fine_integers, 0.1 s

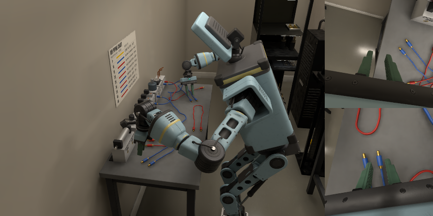R 389 -420 57, -20 37 -91, 88 48 0, 28. L 486 446 187, 17 0 -99, 2 -100 0, 28. Base. Camera 148 1340 916, 22 -85 -48, -97 -23 -4
38867,-42003,5691,-14023,-23676,-3100,2848,48572,44611,18725,31303,279,2635,2830,0,0,0

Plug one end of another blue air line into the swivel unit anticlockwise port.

38803,-41948,5523,-13901,-23747,-3066,2848,48561,44614,18728,31299,278,2640,2830,-9,2,0
